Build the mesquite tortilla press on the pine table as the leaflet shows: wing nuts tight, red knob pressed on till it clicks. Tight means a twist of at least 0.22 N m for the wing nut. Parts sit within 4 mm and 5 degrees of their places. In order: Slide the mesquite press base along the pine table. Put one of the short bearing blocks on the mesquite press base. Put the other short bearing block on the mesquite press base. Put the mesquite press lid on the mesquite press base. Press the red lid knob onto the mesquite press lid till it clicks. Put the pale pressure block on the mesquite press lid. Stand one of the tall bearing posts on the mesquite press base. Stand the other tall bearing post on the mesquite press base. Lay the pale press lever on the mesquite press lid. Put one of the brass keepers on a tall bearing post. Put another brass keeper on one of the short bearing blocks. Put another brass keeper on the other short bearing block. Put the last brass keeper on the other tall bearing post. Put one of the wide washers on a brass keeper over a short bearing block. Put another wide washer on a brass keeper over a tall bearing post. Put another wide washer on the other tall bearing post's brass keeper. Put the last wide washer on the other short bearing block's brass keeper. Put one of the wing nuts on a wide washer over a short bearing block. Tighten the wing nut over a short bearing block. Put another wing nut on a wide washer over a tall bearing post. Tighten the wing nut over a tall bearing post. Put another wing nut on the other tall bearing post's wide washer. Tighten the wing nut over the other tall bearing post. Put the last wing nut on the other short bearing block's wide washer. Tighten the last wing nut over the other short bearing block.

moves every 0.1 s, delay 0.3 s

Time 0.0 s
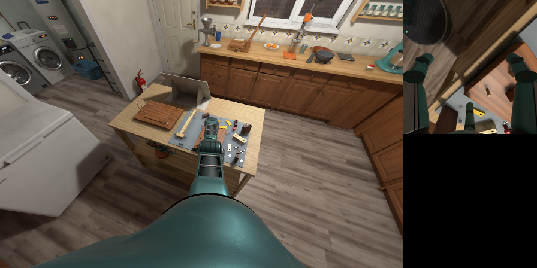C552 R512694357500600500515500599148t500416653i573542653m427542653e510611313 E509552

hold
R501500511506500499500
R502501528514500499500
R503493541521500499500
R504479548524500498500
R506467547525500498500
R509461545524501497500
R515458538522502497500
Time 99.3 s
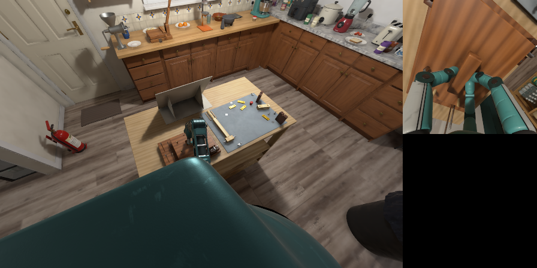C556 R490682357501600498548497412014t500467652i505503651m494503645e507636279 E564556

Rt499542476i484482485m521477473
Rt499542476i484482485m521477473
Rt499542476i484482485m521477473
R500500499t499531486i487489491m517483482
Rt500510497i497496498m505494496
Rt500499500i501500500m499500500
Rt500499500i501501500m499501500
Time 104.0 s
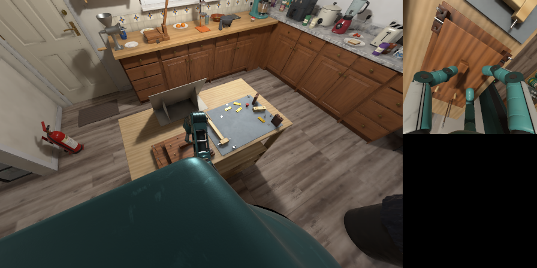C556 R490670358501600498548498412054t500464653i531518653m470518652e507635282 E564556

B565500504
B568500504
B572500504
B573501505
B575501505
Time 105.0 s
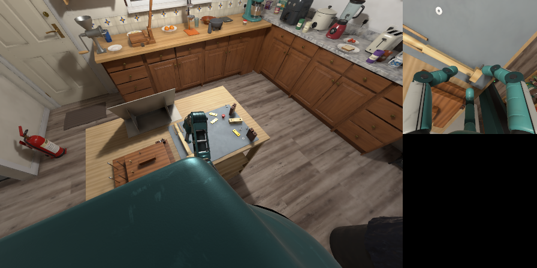C556 R490670358501600498548498412054t500464653i531518653m470518652e507635282 E564556

B570500505
B567501505
B563501504
B560500502
B554500501
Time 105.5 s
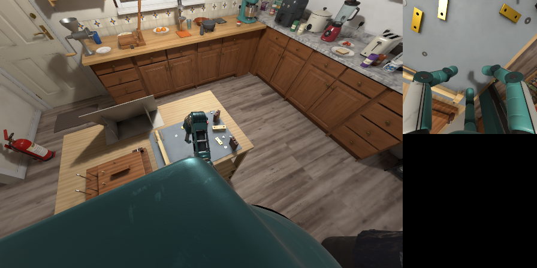C556 R490670358500600498548498412054t500464653i531518653m470518652e507635282 E564556

B549500502
B543500503
B537500502
B529500502
B523500501
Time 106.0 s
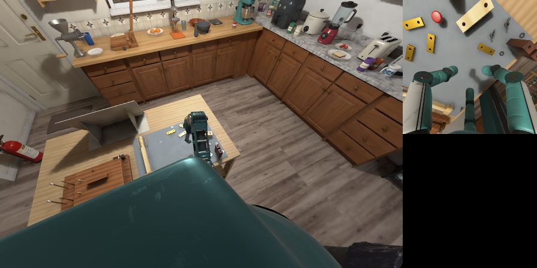C556 R489670358500600498548498412054t500464653i531518653m470518652e506635282 E564556

B516500501
B509500501
hold
hold
hold
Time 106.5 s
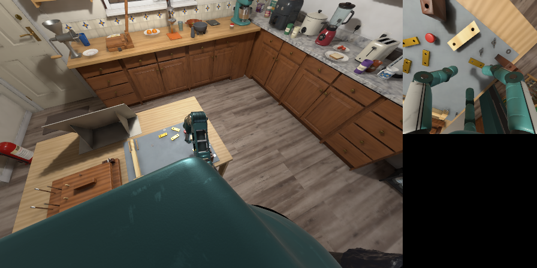C556 R490670358500600498548498412054t500464653i531518653m470518652e507635282 E564556

hold
hold
hold
R498481504t500505500i495497500m504498500
R494462511500499500500
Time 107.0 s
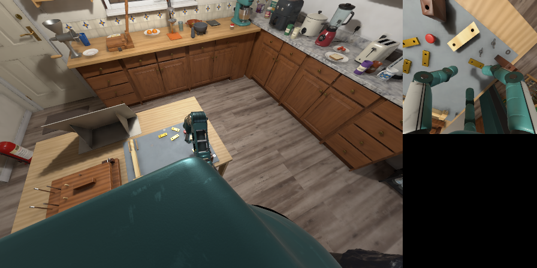C556 R490670358501600498548498412054t500464653i531518653m470518652e508635282 E564556

R487452525501497500500t500505500i495497500m504498500
R480456538500495500500t500504499i495497499m504497499
R474465549500494500500t500512496i485491494m516491494
R470475553501493501500t500502499i497498499m503498499
R472486547501494501500t500508498i490494496m510494496
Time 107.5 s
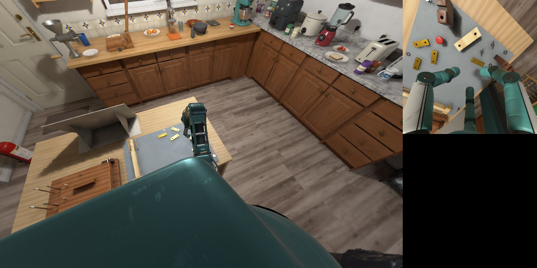C556 R487658363500600499550499413045t500469652i526515653m473516652e505629290 E564556

R477492537502495501500t500495502i507504503m493504503
R486497520
R495499507t500494502
R500501501501500500500
R501500500
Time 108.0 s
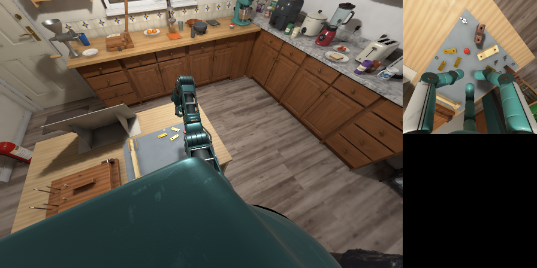C556 R474646386500600499559499419024t500478650i516510650m483510649e498604310 E564556

hold
R500501500
R500504500e500504500
R500510499e500510500
R501516499e500517500
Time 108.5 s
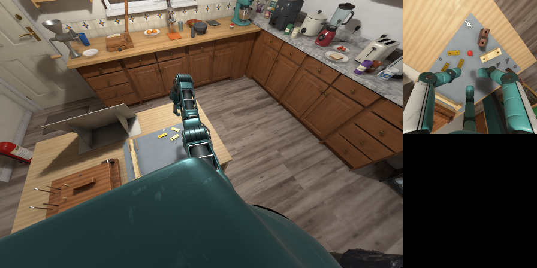C556 R472645388500600500559500420039t500472652i524514652m476514652e497602311 E564556

R501522500e500521500
R501528500e500523500
R500526500e500522500
R500522500e500521500
R500518500e500520501
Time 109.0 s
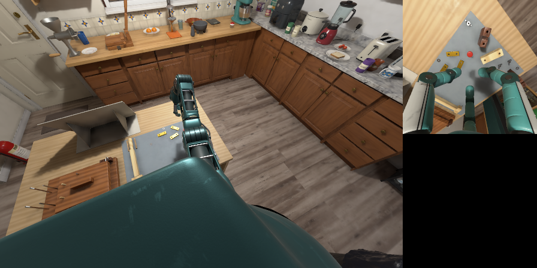C556 R472646388500600500559500419039t500472652i524514652m476514652e497602311 E564556

R500519500e500521500
R500521500e500522500
R500522500e500522500
R500521500e500521500
R500520500e500521500
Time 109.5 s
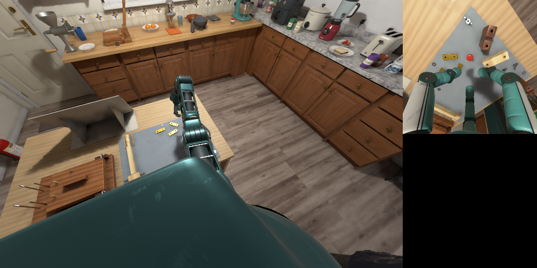C556 R473647388500600500559500419039t500472652i524514652m476514652e497602311 E564556

R500521500e500521500
R500521499e500521500
R500519500e500520500
R500513500e500519501
R500506500
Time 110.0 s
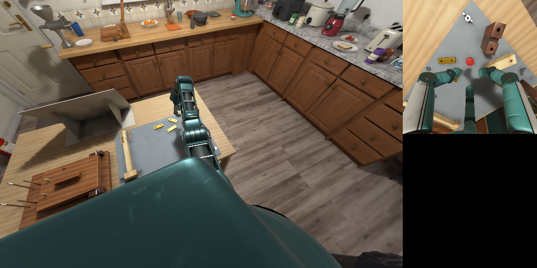C556 R472647388500600500559500419039t500472652i524514652m476514652e497602311 E564556

hold
hold
hold
hold
R500517499
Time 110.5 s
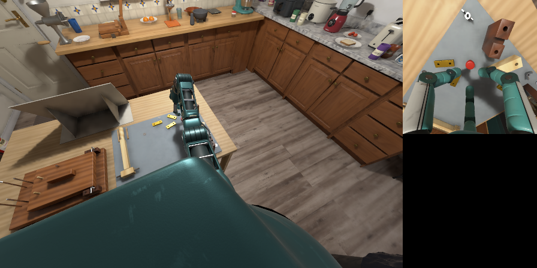C556 R472645388500600500559500419039t500472652i524514652m476514652e497602311 E564556

R500533499
R500539499
R500534500
R500525500500500500500
R500516499
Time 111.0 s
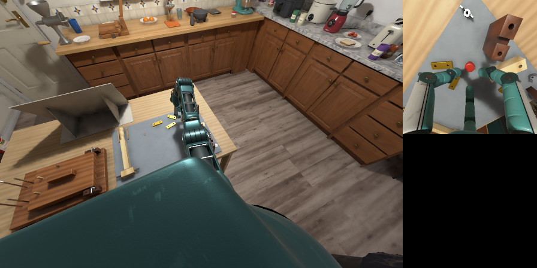C556 R472652388500600500559500419039t500472652i524514652m476514652e497603310 E564556

R500506500
hold
hold
hold
Rt500505500i496498500m504498500
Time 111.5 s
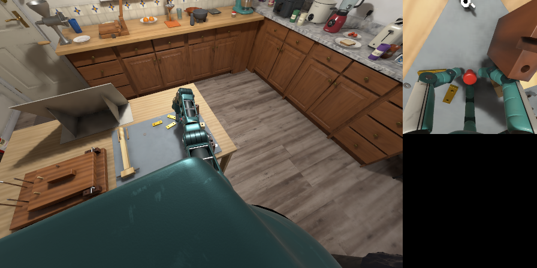C556 R472663388500600499559499419039t500472652i524514652m476514652e497604309 E564556

hold
Rt500505500i496498500m504498500
Rt500505500i496498500m504498500
Ri496498500m504498500
Rt500508497i490494496m510494496
Rt500516493i480488489m520488489
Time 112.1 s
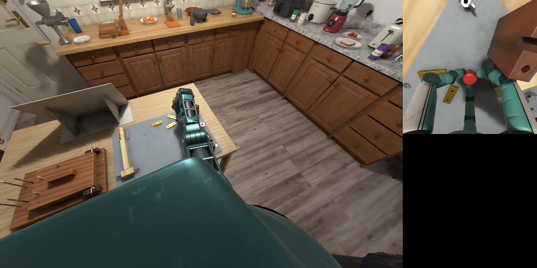C556 R472663388500600500559500419030t500477652i520512652m479512652e497605309 E564556

Rt500515493
Rt500512494i483490490m516491491
Rt500510495i485491492m514492493
Rt500509496i487492493m512493494
hold
R500498500t500508496i488493493m511493494
R500494500i488493494
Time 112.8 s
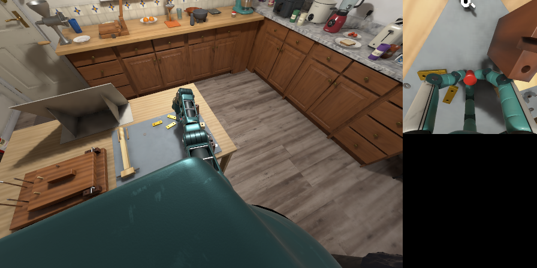C556 R472663388500600500559500419021t500481652i517510652m483510652e497605309 E564556

R501488500
R501482500
R500475500t500510496i486492493m513492493
R500467500i485491492
R500464500t500511495
R500466500t500510495i486491492
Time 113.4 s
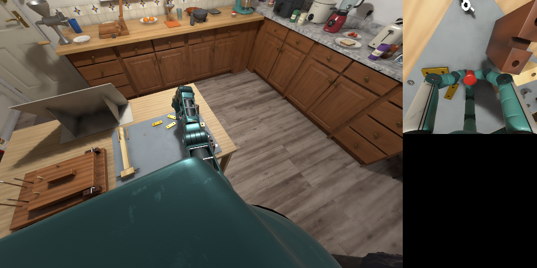C556 R473659388500600500559500420022t500481651i517510652m483510652e497605309 E564556

R500475500i486492493
R500487500
hold
hold
hold
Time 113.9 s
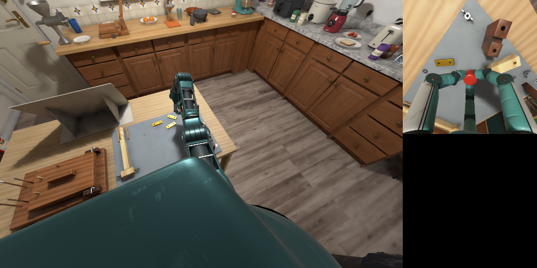C556 R472643388500600500559500419021t500482651i517510652m483510652e497601311 E564556

hold
B497500500
B486500498
B471500495
B457500491
B447501489
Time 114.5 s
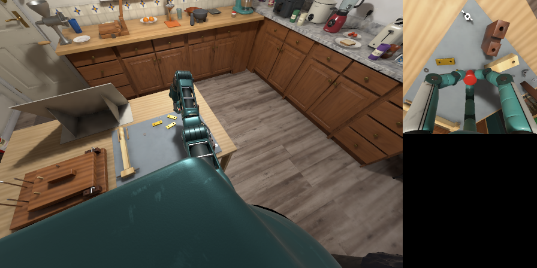C556 R472642388500600500559500419021t500482651i517510652m483510652e497600311 E564556

B440501488
B437501489
B439501490
B446500490
B456500492
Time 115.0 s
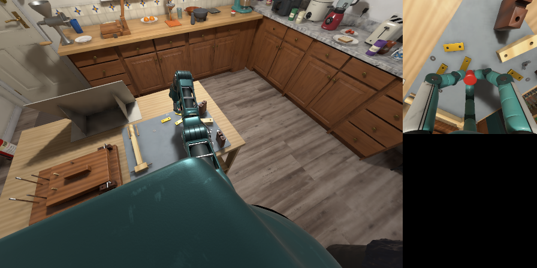C556 R473642388500600500559500419021t500482651i517510652m483510652e497600312 E564556

B468500494
Rt500510496i486491492 B484500496
B496500504
B501500516
B501500532
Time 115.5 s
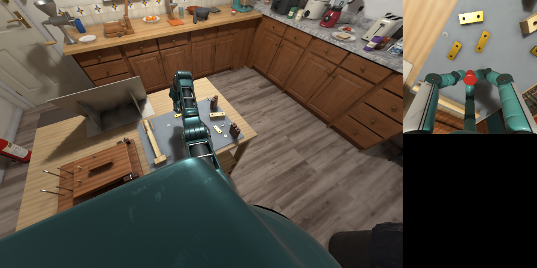C556 R473642388501600500559500419021t500482651i517510652m483510652e498601312 E564556

R497500499t500509496i487492493m512493493 B500500547
Ri488492493m512493494 B500500559
Rt500508496i488492493 B500500568
Ri488492493m511493494 B500500574
R501500500i488492493 B500500577
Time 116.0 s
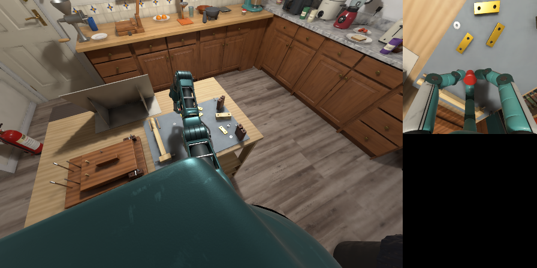C556 R472642388500600499559500419022t500481652i517510652m483510652e496600311 E564556

Rt500510496i486491493m513492493 B500500577
Rt500511495i485490492m515491492 B500500573
Ri485490491 B500500566
Ri485490491m514492492 B500500556
R502499500i485490492 B500500543
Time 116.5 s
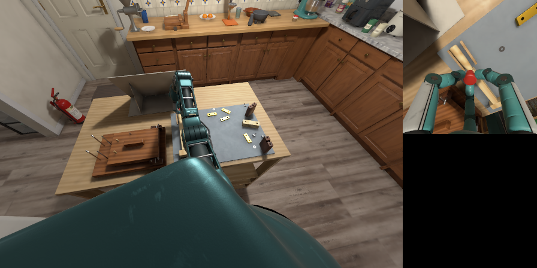C556 R472642388500600499559500419022t500481651i517510652m483510651e496601311 E564556

Ri486490492 B500500529
R502500500 B500500514
R502500500i486490492
Ri486490492
Ri486490492
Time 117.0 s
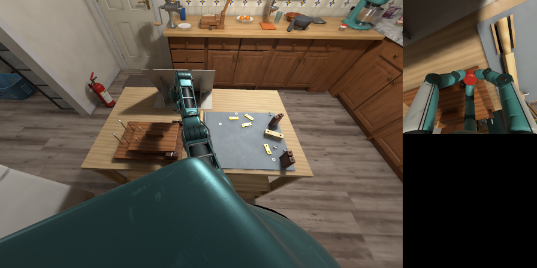C556 R472642388500600500559499419021t500481651i517510652m484509651e497600312 E564556

Ri486490492
Ri486490492
Ri486490492
Ri486490492
Ri486490492
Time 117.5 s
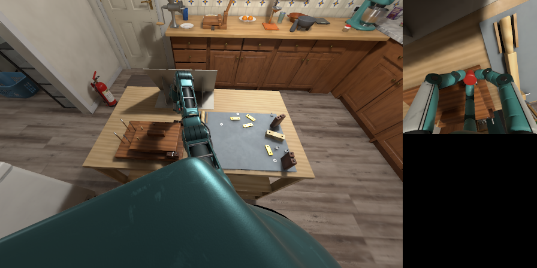C556 R472642388500600500559500419021t500481651i517510652m484509651e497601312 E564556

Ri486490492
Ri486490492
R495499497500499500500i486490492
R482497492500495500500i486490492
R466496484500491500500i486490492
R453496477500487500500i486490492
R447498472500484500500i486490492
R445498470500484500500i486490492
R449499470500485500500i486489492
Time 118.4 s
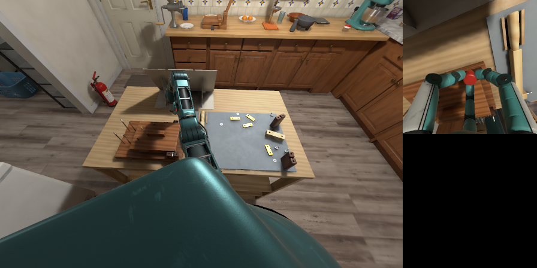C556 R465641385500600500564500423021t500481651i517510652m484509651e493601310 E564556

R458499475500487500500i486489492
R472500482500491501500i486489492m513492493
R486499491i486489492m513492493
R496500497i486489492m513492493
Ri486489492m513492493
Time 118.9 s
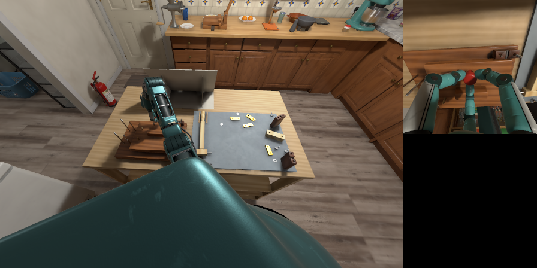C556 R440640370501600500582500443021t500481651i517510652m484509651e481604304 E564556

R501500500i486489492m513492493
R499502501500499500500i486489492m513492493
R493506504i486489492m513492493
R490509505499499500500i486489492m513492493
R493510503i486489492m513492493
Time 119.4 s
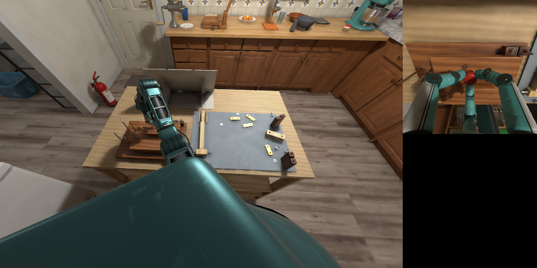C556 R436640368500600500584500446021t500481651i517510652m484509651e479605303 E564556

R498510501500500500500i486489492m513492493
R500509500i486489492m513492493
R501506499i486489492m513492493
R500503499i487489492m513492493
R500501500i487489492m513492493
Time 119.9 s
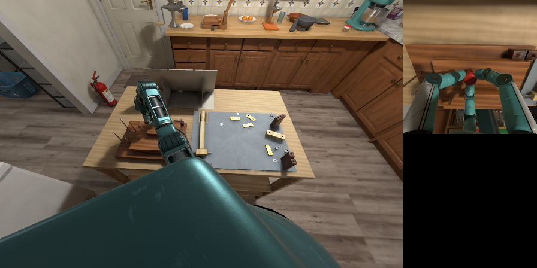C556 R433645369500600499585499447021t500481651i517510652m484509651e478602304 E564556

Ri487489492m513492493
Ri486489492m513492493
R500501500i486489492m513491493
R500504499i486489492
R500507499i487489492
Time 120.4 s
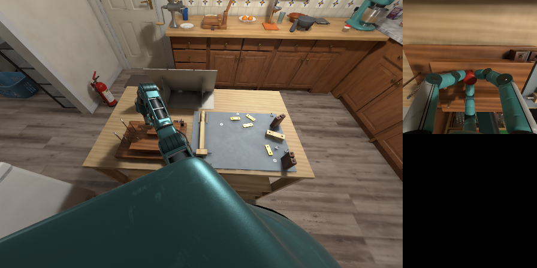C556 R433647369500600500585500447021t500481651i517510652m484509651e479603303 E564556

R500508500i487489492
R500507500i487489492m513492493
Ri487489492m513491493
Ri486488491m514491492
Ri486488491m514491492
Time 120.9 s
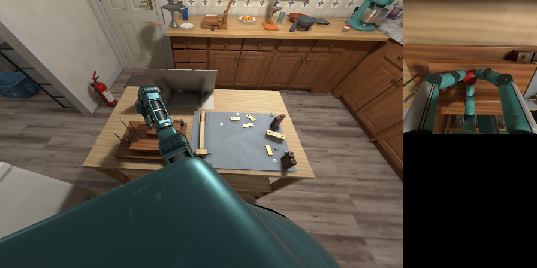C556 R433649369500600500585500447021t500481651i517510652m484510651e479604303 E564556

Ri486488491m514491492
R500502500t500511495i486488491m514491492
R500500500t500512495i485488491m515491492
R500498500i485488491m515491492
Ri485488491m514491492
Ri486488491m514491492
Rt500511495i487488492m513491493
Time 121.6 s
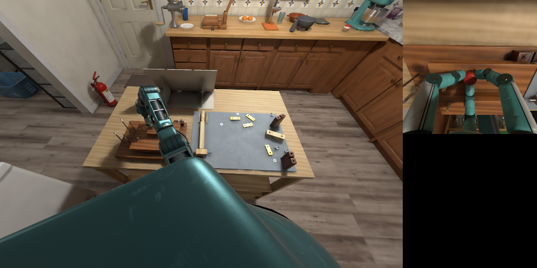C556 R433649369500600500585500447021t500481651i517510651m484509651e479604303 E564556

Rt500510495i487489492m513492493
Rt500506497i492493496m508495496
Rt500501499i499499499m501499499
Rt500499500i501500500m499500500
Rt500499500i501501500m499501500
Rt500498500i501501500m499501500
Rt500497500i502501500m498501500
Rt500495500i504502500m496502500
Rt500495500i504502500m496502500
hold
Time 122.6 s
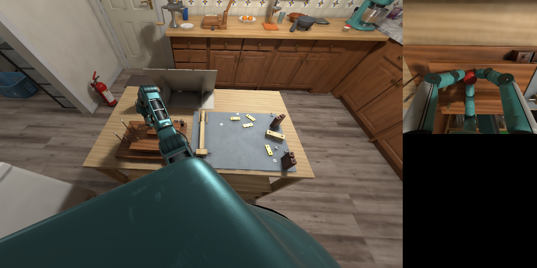C556 R433649369500600500585500447026t500479652i519511652m482511652e479604303 E564556

Rt500498501m498501501
hold
hold
R501498500i501500500
R501494500
R500487500
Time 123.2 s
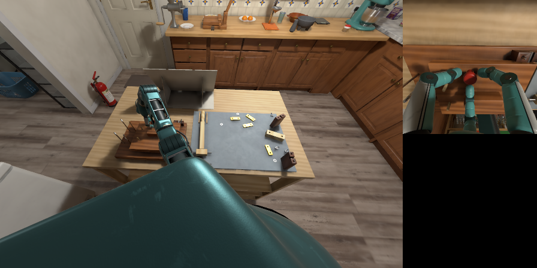C556 R433649369500600500585500447037t500473653i523513652m477513653e479604303 E564556

R500479500
R500473500
R500470500
R500473500
R500485499
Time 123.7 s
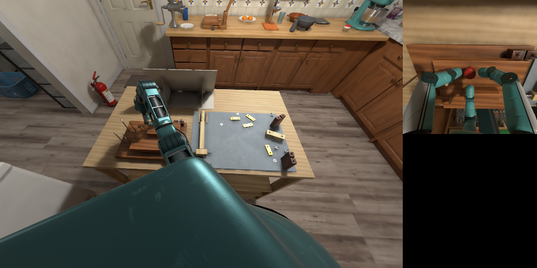C556 R433642369500600500585500447038t500473653i523514652m477513653e478602304 E564556

hold
hold
R500500500
R507500502500502500500t500496500i504502501m496502500
R523500508500505500500t500490500i508505501m491505500
R542500513500509500500t500489500i510506500m490506500
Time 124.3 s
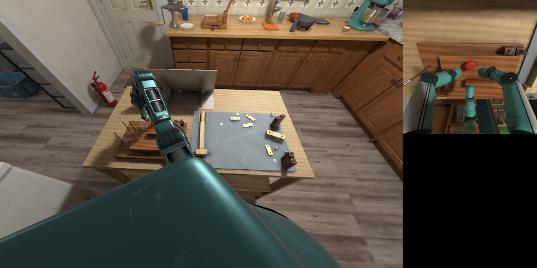C556 R433634369500600500585500447038t500473653i523514652m477513653e477598305 E564556

R555499517500512500500
R563501516500514500500
R565501515500514500500
R565501512500515499500
R565500510500515499500
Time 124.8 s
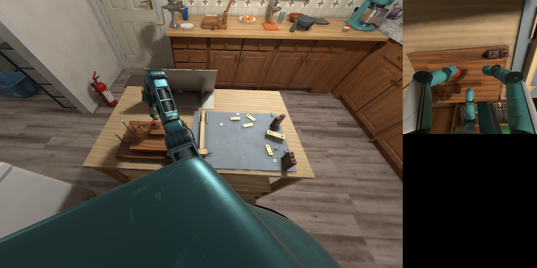C556 R448634374500600500578500438059t500462653i532519653m467519653e485602307 E564556

R565501508500515499500
R566501506500515500500
R566502504500515500500
R566502502500515500500
R566501500500515499500
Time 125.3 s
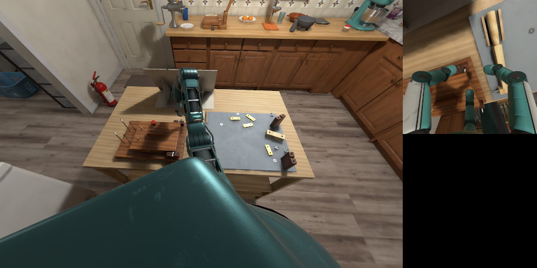C556 R482634380500600500559500419062t500461653i534520652m466520653e502607309 E564556

R566502498500515499500
R565503496499515499500
R566503495500515500500
R566502493500515500500
R565503490500515500500
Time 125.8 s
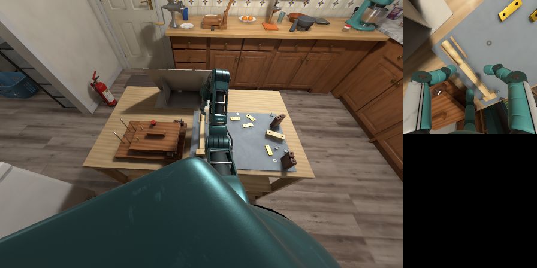C556 R516635381500600500535500406062t500461653i534520652m466520653e518610308 E564556

R565503489500515499500
R564504487500515499500
R564504485500515499500
R563504482500514500500
R563505480500514500500
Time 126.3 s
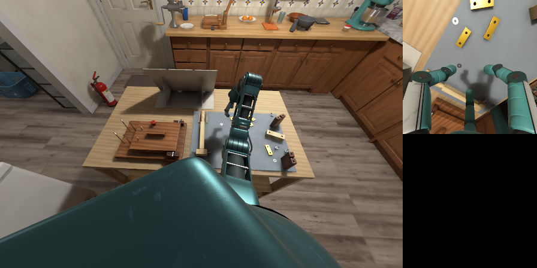C556 R550637378500600500509500400062t500461653i534520652m466520653e535610305 E564556

R562506479500514499500
R561508477500515499500
R560509475500514499500
R556512475500513500500
R546516478501511500500
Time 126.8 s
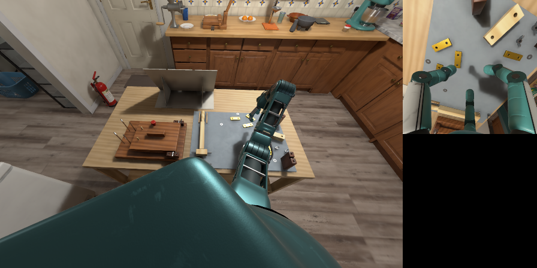C556 R583639368500600500483500402062t500461653i534520652m466520653e550609299 E564556

R531517484501508499500
R515510492500504499500
hold
hold
R499500500
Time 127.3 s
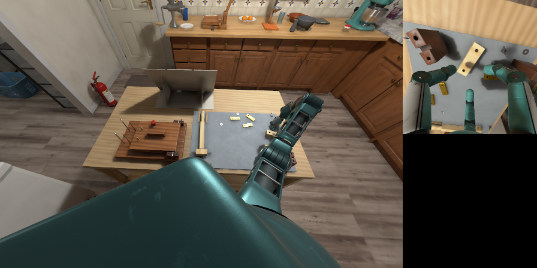C556 R608646357499600500462500407062t500461653i534520652m466520653e561607293 E564556

R500506500
R500521500
R500534500
R500537500
R500531500
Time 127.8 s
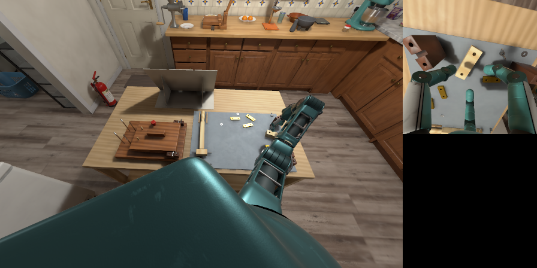C556 R610647357500600500461500408062t500461653i534520652m466520653e561607292 E564556

R500521500
R500512500
hold
hold
R500500500
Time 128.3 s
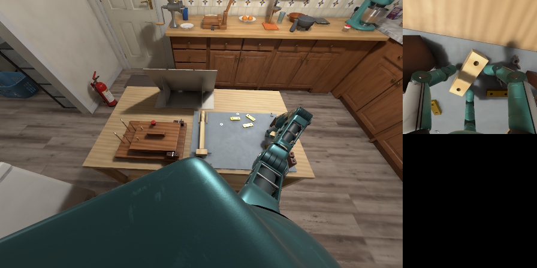C556 R609663356500600500461499408062t500461653i534520652m466520653e560610290 E564556

hold
Rt500505500i496498500m505497500
Rt500511500i492495500m509495500
Rt500511500i490494500m510494500
Rt500504499i495497499m505497498
